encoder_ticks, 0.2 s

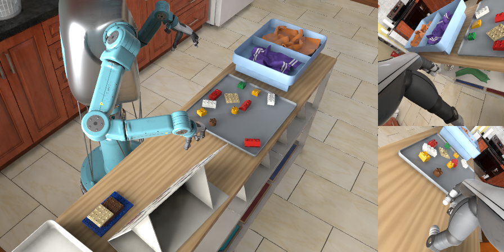R joints -42 41 43 120 79 -62 -42, 270 -450 845, -1 0 -100, 88 48 -1, 33, tips 15 14 109, 15 81 111, 6 43 74. L joints 22 -6 -35 131 -19 -115 24, 404 65 950, 0 0 -100, -100 0 0, 96, tips 15 12 123, 21 -106 124, 4 -106 125. Torso joints 310. Base. Camera -106 -1355 1915, 26 66 -71, 94 -33 3
1567,2509,2542,3408,2951,1341,1573,33,15,14,109,15,81,111,6,43,74,2303,1982,1650,3542,1836,739,2316,96,15,12,123,21,-106,124,4,-106,125,310,0,0,2048

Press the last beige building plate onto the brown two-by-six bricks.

1677,2641,2410,3340,3033,1313,1455,34,14,14,109,15,81,110,6,44,73,2303,1982,1650,3542,1837,739,2316,96,15,12,123,21,-106,124,4,-106,125,310,0,0,2048
